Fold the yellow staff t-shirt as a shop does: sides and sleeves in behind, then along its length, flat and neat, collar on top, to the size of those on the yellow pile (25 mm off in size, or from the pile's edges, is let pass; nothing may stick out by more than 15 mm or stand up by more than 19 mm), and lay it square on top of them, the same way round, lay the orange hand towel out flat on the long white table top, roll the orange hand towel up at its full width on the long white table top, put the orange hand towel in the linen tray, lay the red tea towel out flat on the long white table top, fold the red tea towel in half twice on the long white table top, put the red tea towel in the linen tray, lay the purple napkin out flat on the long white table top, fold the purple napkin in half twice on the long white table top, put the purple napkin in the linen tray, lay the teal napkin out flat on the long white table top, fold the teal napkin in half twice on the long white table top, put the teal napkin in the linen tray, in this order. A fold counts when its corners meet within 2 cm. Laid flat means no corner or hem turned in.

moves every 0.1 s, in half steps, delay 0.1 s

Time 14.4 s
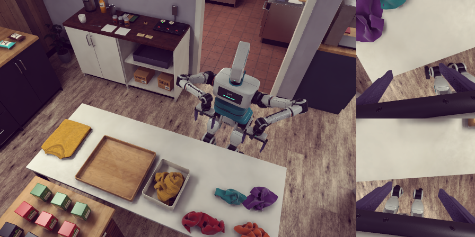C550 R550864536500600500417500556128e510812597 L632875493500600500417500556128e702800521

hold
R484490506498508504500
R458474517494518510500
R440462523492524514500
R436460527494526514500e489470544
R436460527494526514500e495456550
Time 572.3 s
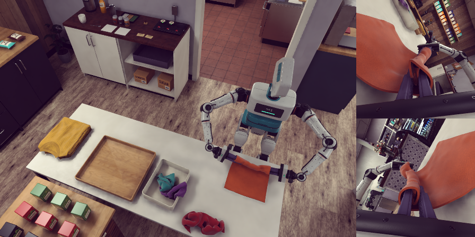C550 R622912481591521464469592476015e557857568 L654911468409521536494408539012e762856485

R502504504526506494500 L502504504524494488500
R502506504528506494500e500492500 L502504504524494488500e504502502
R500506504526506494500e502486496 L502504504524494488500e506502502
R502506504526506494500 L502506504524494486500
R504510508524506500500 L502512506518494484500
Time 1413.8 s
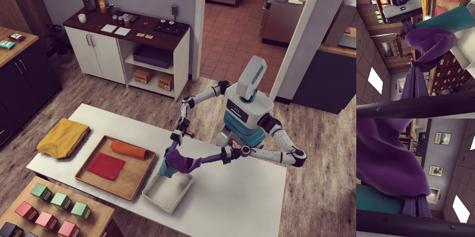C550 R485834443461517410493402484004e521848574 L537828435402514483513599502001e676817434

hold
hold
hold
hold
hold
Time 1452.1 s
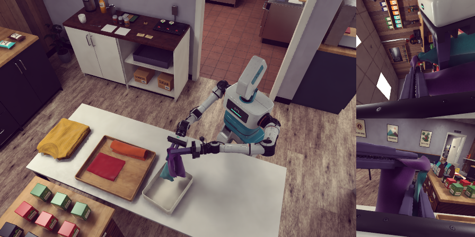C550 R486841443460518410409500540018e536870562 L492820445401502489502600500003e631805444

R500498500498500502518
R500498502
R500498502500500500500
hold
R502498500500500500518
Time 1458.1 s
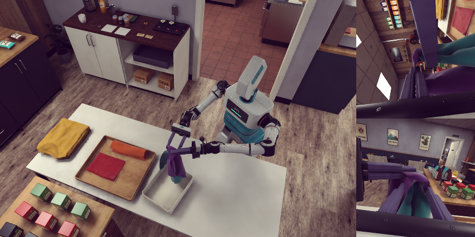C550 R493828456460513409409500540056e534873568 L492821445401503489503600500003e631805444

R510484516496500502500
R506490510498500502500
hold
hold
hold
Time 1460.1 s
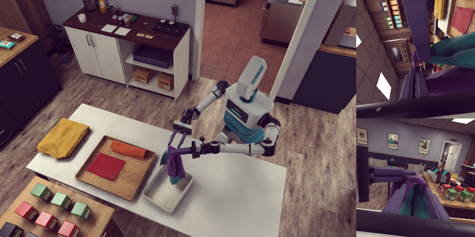C550 R494826459460510409409499541051e534874569 L492821445401503489503600500003e631805444

hold
hold
hold
R504506498498498500491
R506512498496496502482
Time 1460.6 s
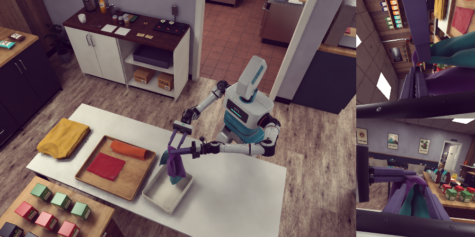C550 R495826459460510409408500540051e534875569 L492821445401503489503600500003e631805444

R506516498
R508518498498498500473
R508516498496496500500
R506514498
R504508498
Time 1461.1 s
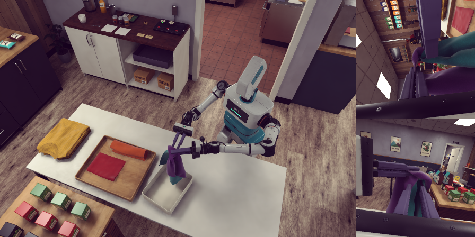C550 R496830458463507407407500537024e535879572 L491821445401503489503600500003e631805444

hold
hold
hold
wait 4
R496498494500500502503
R492498488500500502495
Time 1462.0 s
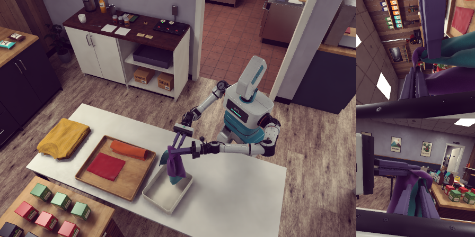C550 R496831457463507407407499537024e536879571 L492821445401503489503600500003e631805444

R492496486
R492494486
R494496486
R496498486
R498498488
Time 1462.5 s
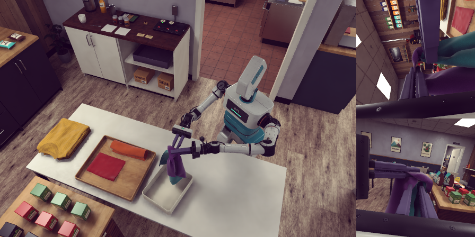C550 R494830453463507407407499537019e535876569 L492821445401503489503600500003e631805444

R498500488500500500491
R498500492
R500500496500500500490
hold
R502500498
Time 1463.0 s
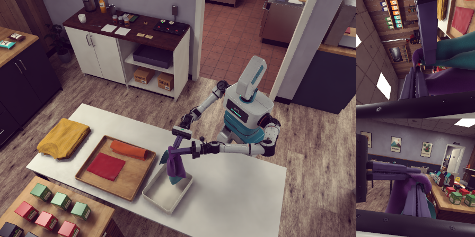C550 R494830452463507407407499537002e535875568 L492821445401503489503600500003e631805444

hold
hold
hold
hold
hold
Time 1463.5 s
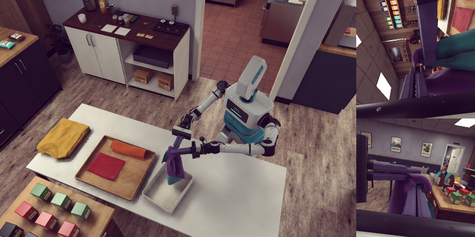C550 R494830451463507407407499537002e535875567 L492821445401503489503600500003e631805444

hold
hold
hold
hold
hold
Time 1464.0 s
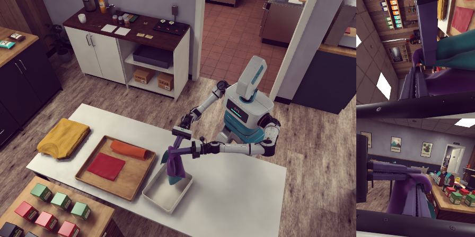C550 R494830451463507407407499537002e535875567 L492821445401503489503600500003e631805444

hold
hold
hold
hold
hold
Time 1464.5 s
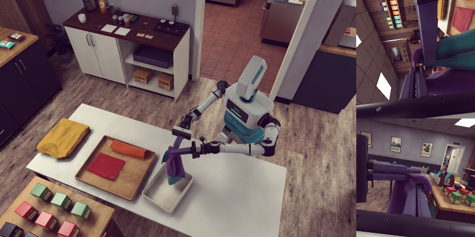C550 R494830451463507407407499537002e535875567 L492821445401503489503600500003e631805444

hold
hold
hold
hold
hold
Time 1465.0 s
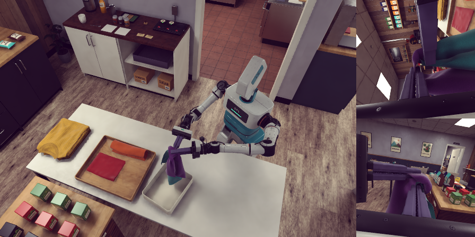C550 R494830451463507407407499537002e535875567 L492821445401503489503600500003e631805444

hold
hold
hold
hold
hold
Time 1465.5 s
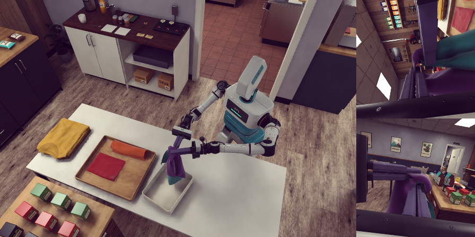C550 R494830451463507407407499537002e535875567 L492821445401503489503600500003e631805444

hold
hold
hold
hold
hold
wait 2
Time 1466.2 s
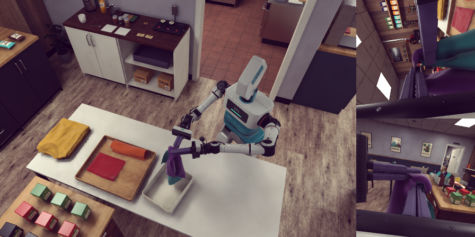C550 R494830451463507407407499537002e535875567 L492821445401503489503600500003e631805444

hold
R504506508
R506510516
R506512520
R506510518
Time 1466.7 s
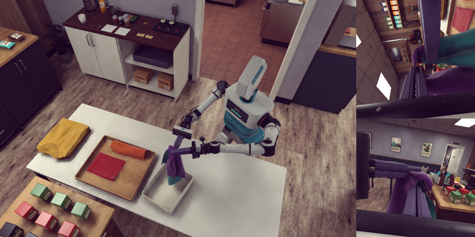C550 R495831454463506407407499537002e536878570 L492821445401503489503600500003e631805444

R504508510
hold
hold
hold
hold
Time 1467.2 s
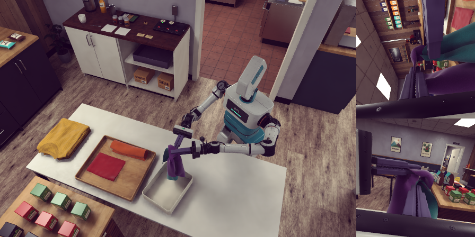C550 R496832455463507407407499537002e536879571 L492821445401503489503600500003e631805444

hold
hold
R502504506
R502506512
R502508514
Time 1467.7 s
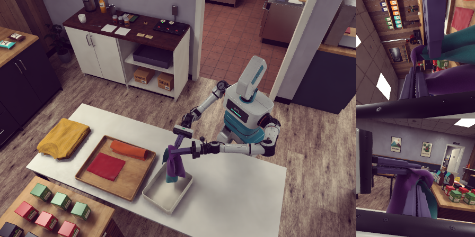C550 R496832457463506407407499537002e536880572 L492821445401503489503600500003e631805444

R504508512
hold
hold
hold
hold
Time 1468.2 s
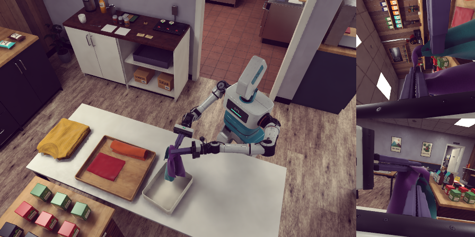C550 R497833458463507407407499537002e536881573 L492821445401503489503600500003e631805444

hold
hold
R498502502
hold
R500500500
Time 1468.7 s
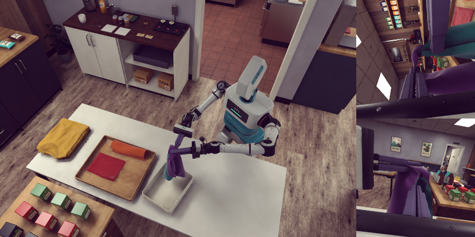C550 R496834458463507407407499537002e536881573 L492821445401503489503600500003e631805444

hold
hold
hold
hold
hold
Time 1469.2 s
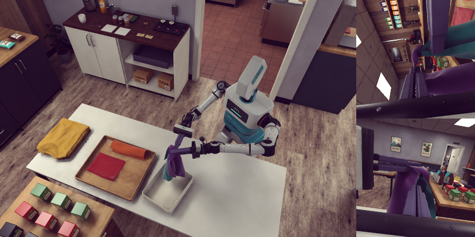C550 R496833458463507407407499537002e536881573 L492821445401503489503600500003e631805444

R502502504
R502504510
R502506512
R504506508
R504504504
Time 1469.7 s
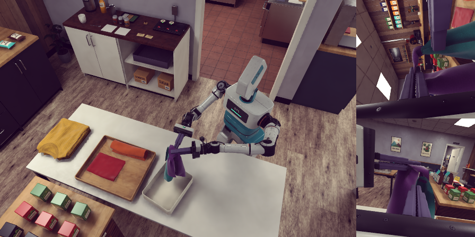C550 R497834460463506407407499537002e536882575 L492821445401503489503600500003e631805444

hold
hold
hold
hold
hold
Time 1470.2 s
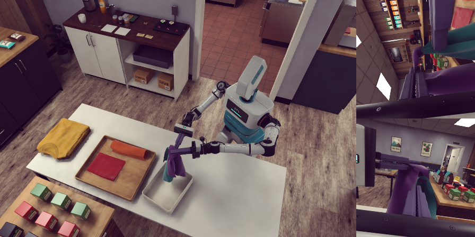C550 R497835460463507407407499537002e536882575 L492821445401503489503600500003e631805444

hold
hold
R500502504
R502504508
R502506510
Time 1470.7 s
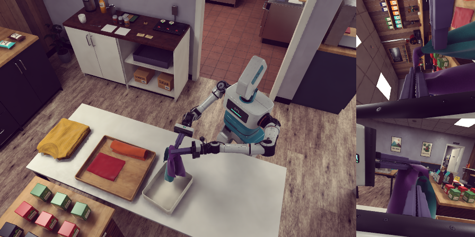C550 R497835461463506407407499537002e536883575 L492821445401503489503600500003e631805444

R502506508
hold
hold
R500502502
hold
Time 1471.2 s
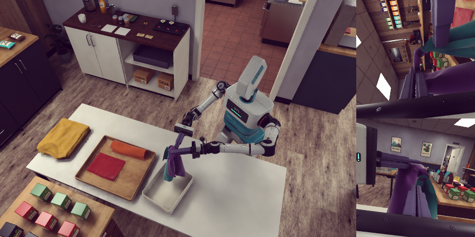C550 R498835462463506407407499537002e537884576 L492821445401503490503600500003e631805444

hold
hold
hold
hold
hold
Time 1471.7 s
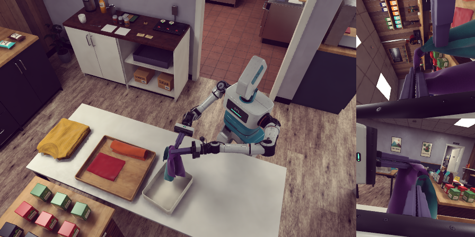C550 R498835462463506407407499537002e537884576 L492821445401503489503600500003e631805444

hold
hold
hold
hold
hold
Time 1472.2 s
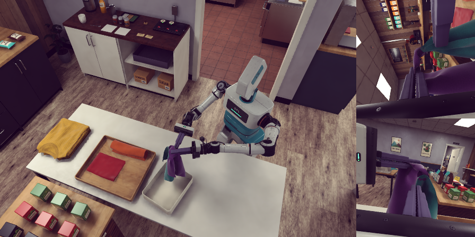C550 R498835462463506407407499537002e537884576 L492821445401503489503600500003e631805444

hold
hold
hold
hold
hold
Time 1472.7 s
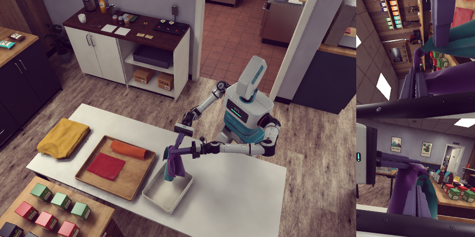C550 R498835462463506407407499537002e537884576 L492821445401503489503600500003e631805444

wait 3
R502506506
R504510512
R504510516
R504510514
R504510510
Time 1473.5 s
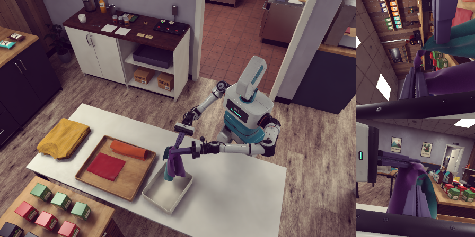C550 R498836464463506407407499537002e537885579 L492821446401503490503600500003e631805444

hold
L500492494500498502500
hold
hold
hold
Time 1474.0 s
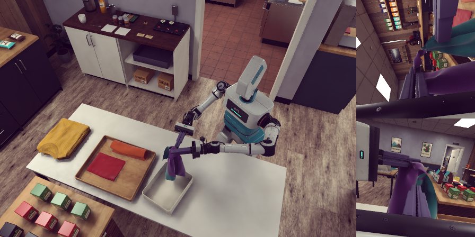C550 R499837465463506407407499537002e537886579 L492821446401504490504600500003e631805444

hold
hold
R502508508
R504510512
R504512514
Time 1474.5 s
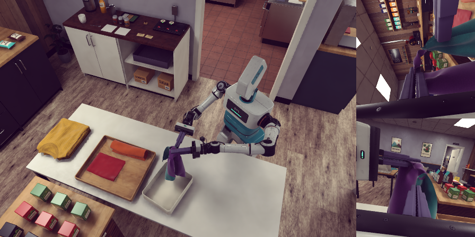C550 R499837466463506407407499537002e537886580 L492822446401504491504600500003e631805444

R502514514502500498500
R502512512
hold
hold
R500510504
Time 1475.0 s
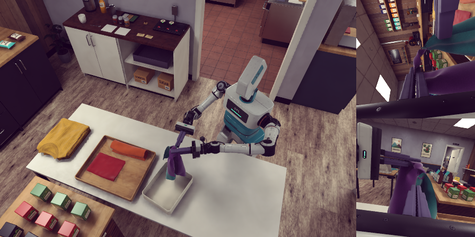C550 R500837467463505407407499537002e538887581 L492822447400504491504600499003e631805444

hold
hold
hold
hold
hold
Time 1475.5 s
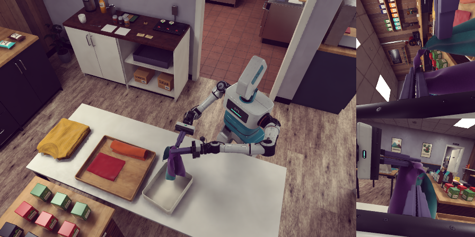C550 R499838467463505407407499537002e538887581 L492822447400504491504600499003e631805444

hold
hold
hold
hold
hold
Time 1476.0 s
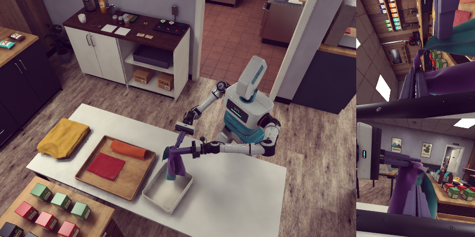C550 R499838467463505407407499537002e538887581 L492822447400504491504600499003e631805444

hold
hold
hold
hold
hold
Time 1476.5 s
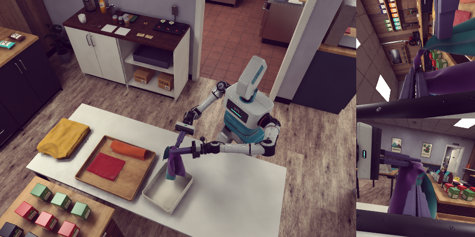C550 R499838467463505407407499537002e538887581 L492822447400504491504600499003e631805444

hold
hold
hold
hold
hold
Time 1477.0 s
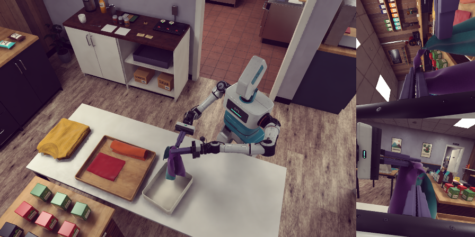C550 R499838467463505407407499537002e538887581 L492822447400504491504600499003e631805444

hold
hold
hold
hold
hold
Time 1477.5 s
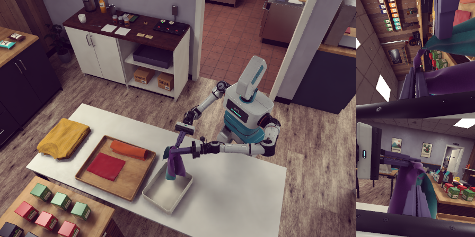C550 R499838467463505407407499537002e538887581 L492822447400504491504600499003e631805444

hold
hold
hold
hold
hold
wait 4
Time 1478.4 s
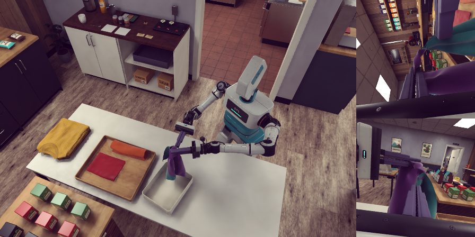C550 R499838467463505407407499537002e538887581 L492822447400504491504600499003e631805444

hold
hold
hold
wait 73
R500512508
R502512510
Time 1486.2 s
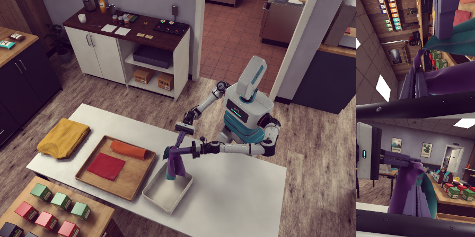C550 R499838467463505407407499537002e538887581 L492822447400504491504600499003e631805444

R502512510
R500514510
hold
hold
hold
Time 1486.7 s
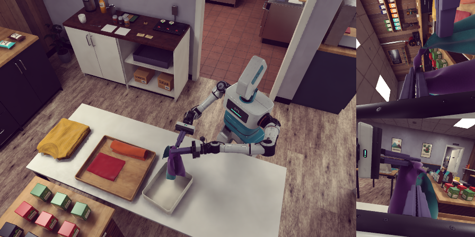C550 R500838468463505407407499537002e538888582 L492822447400504491504600499004e631805444

hold
hold
hold
R502512510
R502514512
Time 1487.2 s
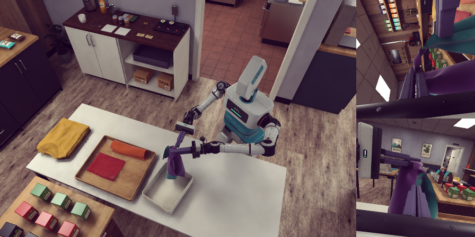C550 R500838468463505407407499537002e538888582 L492822447400504491504600499004e631805444

R502514512
R502514512
hold
hold
hold
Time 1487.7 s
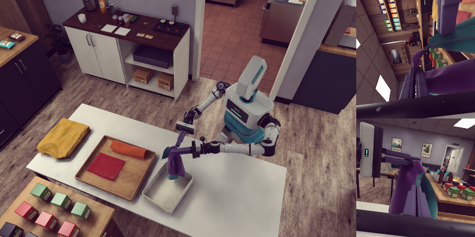C550 R500839469463505407407499537002e538889583 L492822447400504491504600499003e631805444

hold
hold
hold
hold
R500512508
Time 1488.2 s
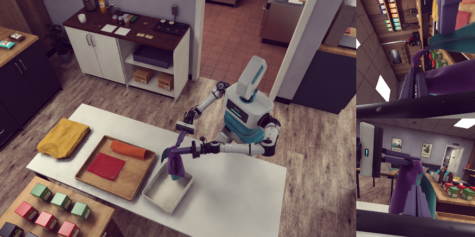C550 R500839469463505407407499537002e538889583 L492822447400504491504600499003e631805444

R500514510
R502516512
R502514512
hold
R500512508
